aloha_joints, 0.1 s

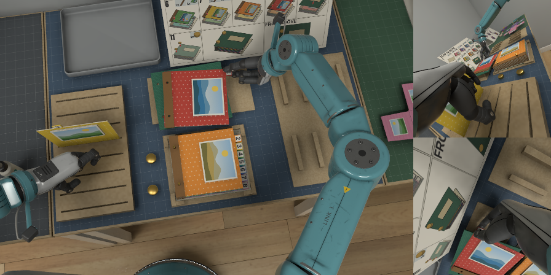R joints 97 45 -98 59 121 -64 115, 656 -266 36, 30 87 -40, -16 -36 -92, 0, tips 16 40 124, 16 58 126, 6 45 64. L joints 96 64 -100 136 49 -28 39, 432 93 82, 12 -32 -94, -57 75 -33, 27, tips 16 -18 107, 16 -77 107, 6 -43 74. Torso joints 206. Base. Camera 199 -143 979, 29 -4 -95, -14 -99 0
[1.676, 1.109, -1.738, 2.371, 0.861, -0.497, 0.685, 0.29, 0.016, -0.018, 0.107, 0.016, -0.077, 0.107, 0.006, -0.043, 0.074, 1.685, 0.781, -1.714, 1.034, 2.112, -1.110, 2.003, 0.00, 0.016, 0.040, 0.124, 0.016, 0.058, 0.126, 0.006, 0.045, 0.064, 0.206, 0.000, 0.000, 0.000]

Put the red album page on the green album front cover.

[1.676, 1.108, -1.738, 2.371, 0.861, -0.497, 0.685, 0.28, 0.016, -0.017, 0.107, 0.016, -0.077, 0.108, 0.006, -0.043, 0.074, 1.685, 0.781, -1.714, 1.033, 2.112, -1.110, 2.003, 0.04, 0.016, 0.034, 0.125, 0.016, 0.061, 0.126, 0.006, 0.043, 0.067, 0.206, 0.000, 0.000, 0.000]
